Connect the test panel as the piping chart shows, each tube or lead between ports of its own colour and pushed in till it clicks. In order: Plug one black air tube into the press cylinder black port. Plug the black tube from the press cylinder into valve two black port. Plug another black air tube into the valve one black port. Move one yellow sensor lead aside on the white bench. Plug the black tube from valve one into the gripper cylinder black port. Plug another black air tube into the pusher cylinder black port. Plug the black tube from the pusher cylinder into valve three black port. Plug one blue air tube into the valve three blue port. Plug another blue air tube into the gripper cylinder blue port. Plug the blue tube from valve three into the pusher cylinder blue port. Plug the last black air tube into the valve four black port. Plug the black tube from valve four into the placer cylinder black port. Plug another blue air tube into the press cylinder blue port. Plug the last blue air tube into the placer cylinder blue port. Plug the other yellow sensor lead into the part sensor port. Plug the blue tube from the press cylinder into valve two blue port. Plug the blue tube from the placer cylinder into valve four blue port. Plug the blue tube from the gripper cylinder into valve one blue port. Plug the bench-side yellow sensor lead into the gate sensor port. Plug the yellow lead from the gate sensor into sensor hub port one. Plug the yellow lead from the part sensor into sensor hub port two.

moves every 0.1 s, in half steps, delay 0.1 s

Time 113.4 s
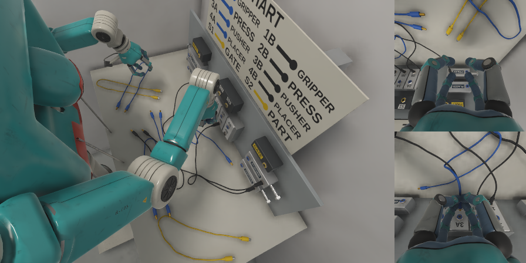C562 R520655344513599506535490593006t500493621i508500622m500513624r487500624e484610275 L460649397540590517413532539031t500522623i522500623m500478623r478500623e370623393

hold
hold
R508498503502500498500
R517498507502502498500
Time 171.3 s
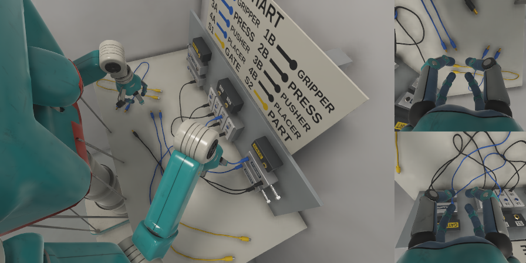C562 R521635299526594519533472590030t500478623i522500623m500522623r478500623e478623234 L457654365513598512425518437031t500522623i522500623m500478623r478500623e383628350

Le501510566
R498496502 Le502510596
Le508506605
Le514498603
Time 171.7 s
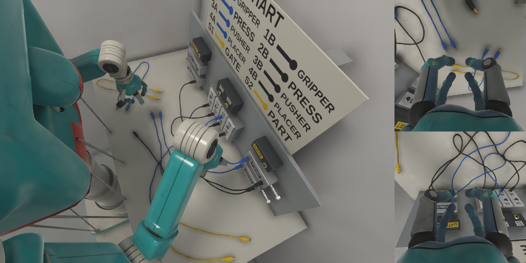C562 R521635299527594519533472590030t500478623i522500623m500522623r478500623e478623234 L457654365513598512424518437031t500522623i522500623m500478623r478500623e383630362

Le520490602
Le524484598
L500498502e529478597
Le535472593
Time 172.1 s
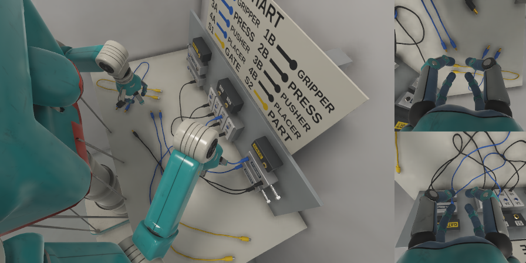C562 R521635299527594519533472590030t500478623i522500623m500522623r478500623e478623234 L457654364513598512424518437031t500522623i522500623m500478623r478500623e387628384

Le539464587
Le544458584
Le535464563
hold
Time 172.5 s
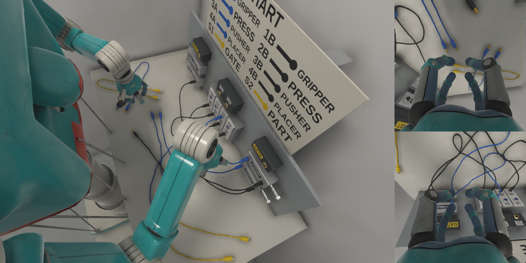C562 R521635299527594519533472590030t500478623i522500623m500522623r478500623e478623234 L457655365513598512424518437031t500522623i522500623m500478623r478500623e396621403

L498496500
hold
hold
R499498492502498500500 L500502494
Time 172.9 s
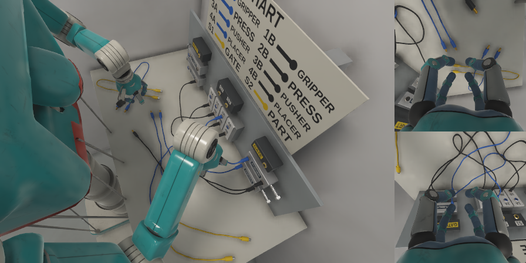C562 R521635299527594519533472590030t500478623i522500623m500522623r478500623e478623234 L457654365513598511424517437031t500522623i522500623m500478623r478500623e398618406

R497500484506498502500 L501506486496498502500
R494500469519496508500 L500510476486494505500
R491502455533494511500 L500512470475486510500
R490510443540494503500 L501512468471474514500
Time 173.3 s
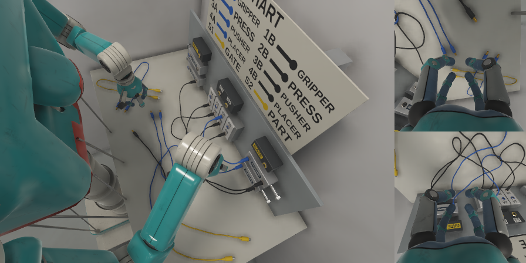C562 R520635294523593529533465588030t500478623i522500623m500522623r478500623e475624230 L457656361510599505426511434031t500522623i522500623m500478623r478500623e398620404

R489518435541496493500e396510416 L499512466473462516500
R487528431522502480500 L493514465483454517500e493522455
R487536431499508468500 L489518463493450515500e496520450
R489536439476510472500 L489522463503450512500
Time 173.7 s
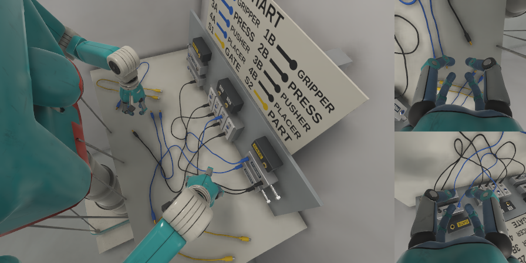C562 R518640281531583547528445579030t500478623i522500623m500522623r478500623e456626213 L456660353499599489449490415031t500522623i522500623m500478623r478500623e396624396

R492534449461510483500 L487526461511452509500
R497528464460508495500 L487532461516454503500
R498520478470506502500 L489536463518456499500
R499510488484504505500 L492534471516466497500
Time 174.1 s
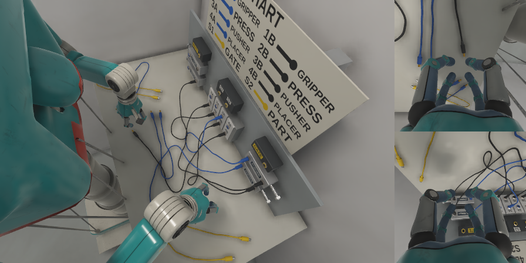C562 R517648270541588524528463589030t500478623i522500623m500522623r478500623e448624207 L453667345497600497483496402031t500522623i522500623m500478623r478500623e394628384

R498504496494502504500 L495528482510478497500
L497518492506488498500
L498508498
hold
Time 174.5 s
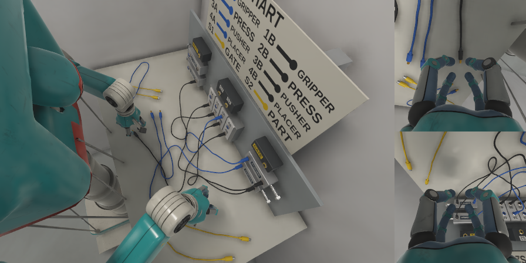C562 R517649269540590519529468590030t500478623i522500623m500522623r478500623e450625208 L452672342498600503497503400031t500522623i522500623m500478623r478500623e392629377

hold
hold
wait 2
L504510496504502504500
L507526490508502507500
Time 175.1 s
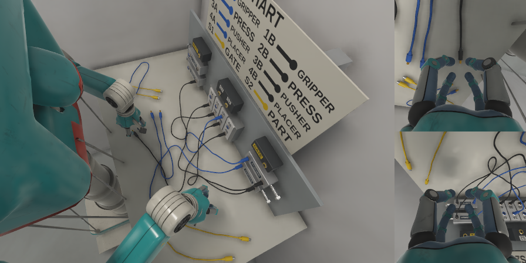C562 R517649269540590519529468590030t500478623i522500623m500522623r478500623e450625208 L452673342497600504497504400031t500522623i522500623m500478623r478500623e392629376

L509538489509502509500
L509542489509502511500
L507540492507502509500e527498490
L504534494504502504500
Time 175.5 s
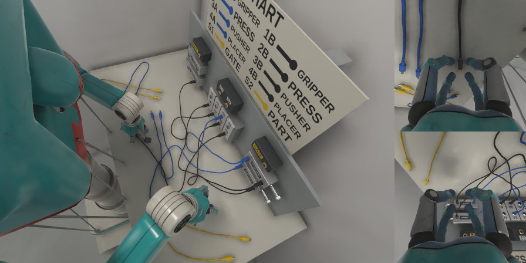C562 R517649269540590519529468590030t500478623i522500623m500522623r478500623e450625208 L454681340490599510495510401031t500522623i522500623m500478623r478500623e397629373

L502522498
L498510498500500500500
L498504500
hold
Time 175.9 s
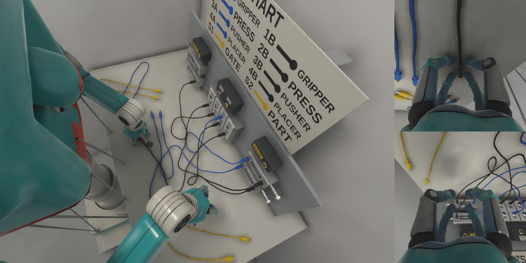C562 R517649269540590519529468590030t500478623i522500623m500522623r478500623e450625208 L455686339489599512494511401030t500521623i522500623m500478623r478500623e399629372

hold
Lt500501501i500500501
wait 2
L498500502t500496500i496500500m500504500r506500499
Li495500500
L498500502t500496500i495500500m500504500r505500500
Lt500496500i495500500m500505500r504500500
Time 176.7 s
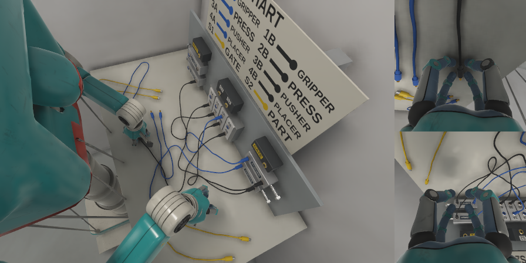C562 R517649269540590519529468590030t500478623i522500623m500522623r478500623e450625208 L455686339489599511494511401025t500518623i519500623m500480623r482500623e399629372

Lt500496500i496500500r504500500
Lt500496500i495500500m500505500r505500500
Lt500496500i495500500m500505500r505500500
Lt500496500i495500500m500499500r499500500
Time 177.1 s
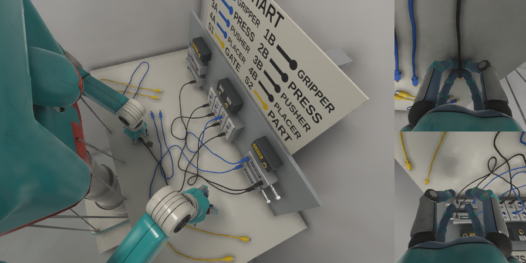C562 R517649269540590519529468590030t500478623i522500623m500522623r478500623e450625208 L454686339489599512494511401017t500514623i514500623m500484623r485500623e399629372

Lt500496501i501500500m500499500
Lt500499500i497500499m500504499r504500499
Lt500494496i488500494m500514494r514500494
Lt500488492i479500488m500523488r523500488
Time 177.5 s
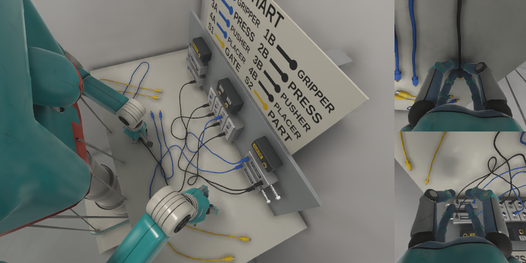C562 R517649269540590519529468590030t500478623i522500623m500522623r478500623e450625208 L454686339489599512494511401013t500510624i512500624m500484624r485500624e399629372

Lt500484489i475500483m500526483r527500483
Lt500485491
hold
Li479500486m500525484
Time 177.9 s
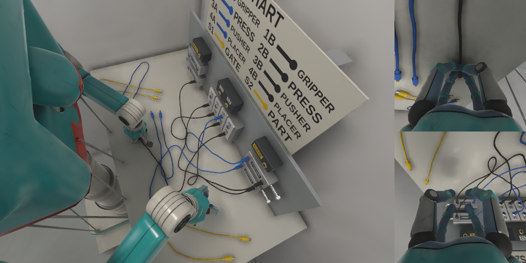C562 R517649269540590519529468590030t500478623i522500623m500522623r478500623e450625208 L454686339489599512494511401007t500507621i508500622m500487623r487500624e399629372

hold
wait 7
L500492500
L500480502500502500500
L506460506496510498500
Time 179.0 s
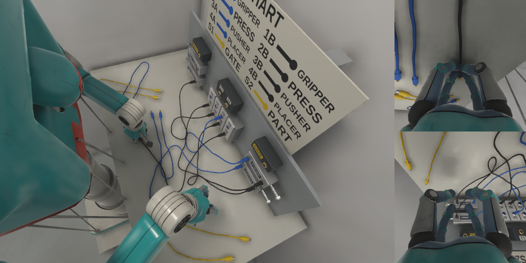C562 R517649269540590519529468590030t500478623i522500623m500522623r478500623e450625208 L454685339489599512494511401007t500507621i508500622m500487623r487500624e399629372

L509444513494520496500
L514434521492530495500
L520432530490536495500e518490552
L525436538490538493500
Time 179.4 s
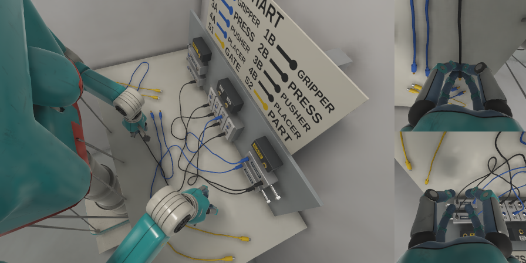C562 R517649269540590519529468590030t500478623i522500623m500522623r478500623e450625208 L456675342493599509481508402007t500507621i508500622m500487623r487500624e400629377

L529442542493540491500
L532448547493542491500
L532452549494544494500
L534458551496542494500
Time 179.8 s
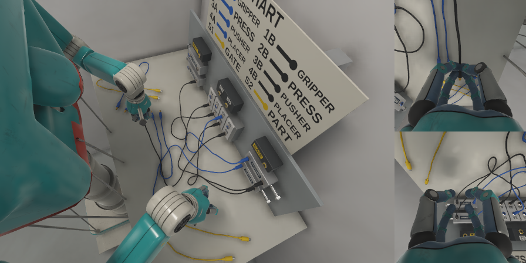C562 R517649269540590519529468590030t500478623i522500623m500522623r478500623e450625208 L462663349500600504457504410007t500507621i508500622m500487623r487500624e404625389

L536464553496542494500
L536468553498544494500
L536472555498544494500
L538476557500544494500
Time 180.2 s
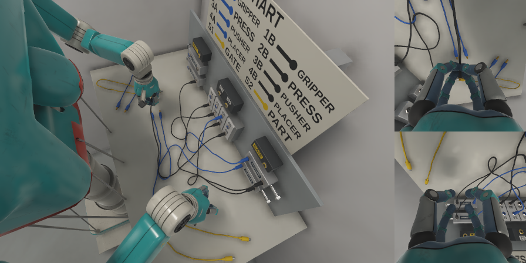C562 R517649269540590519529468590030t500478623i522500623m500522623r478500623e450625208 L471654362507600500427505432007t500507621i508500622m500487623r487500624e409619402

L538480557502542494500
L532484549502538496500
L527486540502532498500
L518490527502522498500
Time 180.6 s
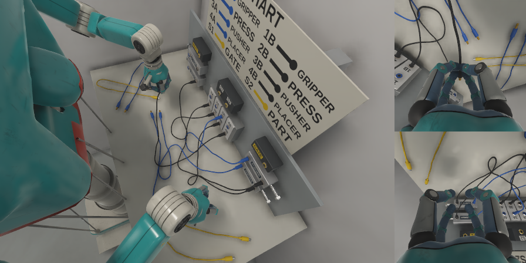C562 R517649269540590519529468590030t500478623i522500623m500522623r478500623e450625208 L479651374511599498410509457007t500507621i508500622m500487623r487500624e413611412

L509494515502512498500
hold
hold
hold
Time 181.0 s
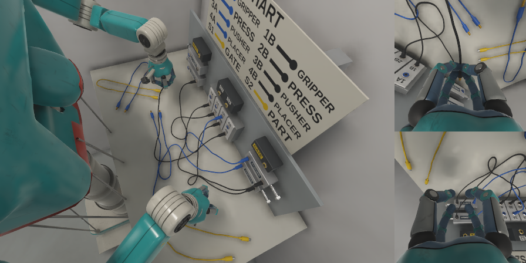C562 R517649269540590519529468590030t500478623i522500623m500522623r478500623e450625208 L481649377511599499406510468007t500507621i508500622m500487623r487500624e414608415

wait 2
Le493518481
Le485538459
Le482546442
Le485544439
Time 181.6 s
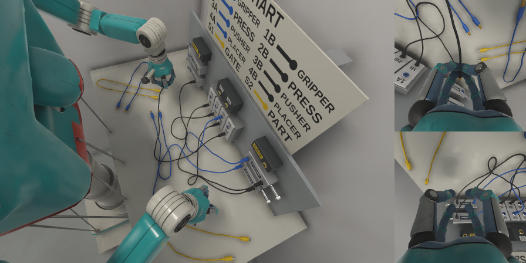C562 R517649269540590519529468590030t500478623i522500623m500522623r478500623e450625208 L481649377511599498406510468007t500507621i508500622m500487623r487500624e412612411

Le487540435
Le491532441
hold
hold
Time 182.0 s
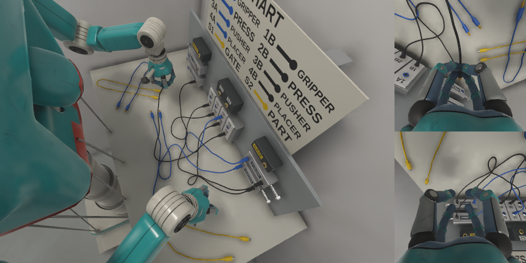C562 R517649269540590519529468590030t500478623i522500623m500522623r478500623e450625208 L481649378512599498406510467007t500507621i508500622m500487623r487500624e410621398

hold
hold
hold
L502496504
L509496513500502500500
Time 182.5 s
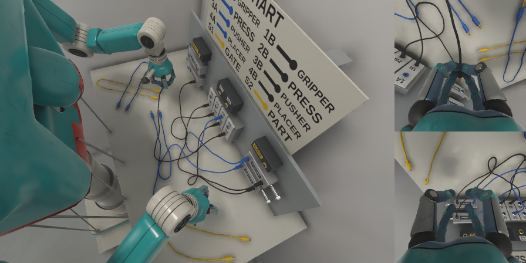C562 R517649269540590519529468590030t500478623i522500623m500522623r478500623e450625208 L481649378512599499406511467007t500507621i508500622m500487623r487500624e410621397

L524492530500508500500
L533488541502512498500
L524490530
hold
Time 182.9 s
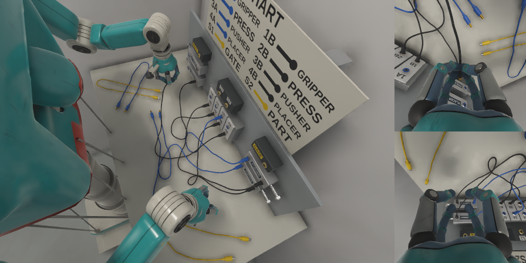C562 R517649269540590519529468590030t500478623i522500623m500522623r478500623e450625208 L486648383512599499405511472007t500507621i508500622m500487623r487500624e413618400

L498496500500502500500
hold
hold
L515496519504518500500
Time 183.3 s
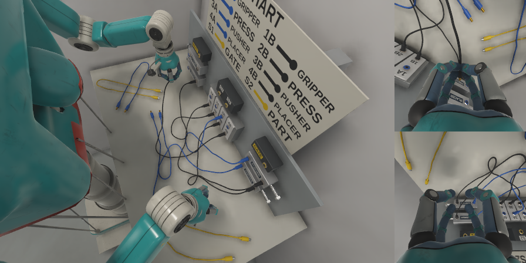C562 R517649269540590519529468590030t500478623i522500623m500522623r478500623e450625208 L487648384512599499404511474007t500507621i508500622m500487623r487500624e414618401

L531494539508536501500
L535496545510544501500
L529502540510546501500
L521506534508548503500
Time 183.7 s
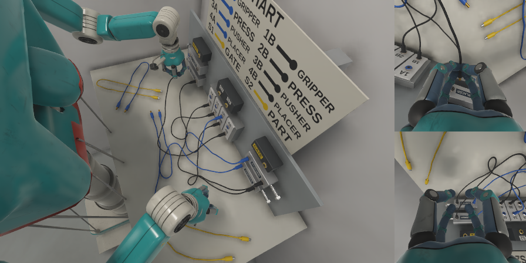C562 R517649269540590519529468590030t500478623i522500623m500522623r478500623e450625208 L492648391512599501401512495007t500507621i508500622m500487623r487500624e418613406

L516508527508546503500
L511508519506536500500
L507506513504526500500
L504504506502516500500
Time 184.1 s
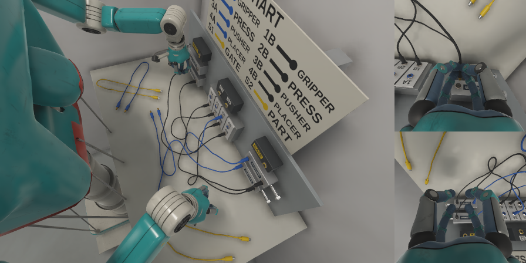C562 R517649269540590519529468590030t500478623i522500623m500522623r478500623e450625208 L496650397511599503404510528007t500507621i508500622m500487623r487500624e420608412

L500502502502508500500
hold
hold
hold
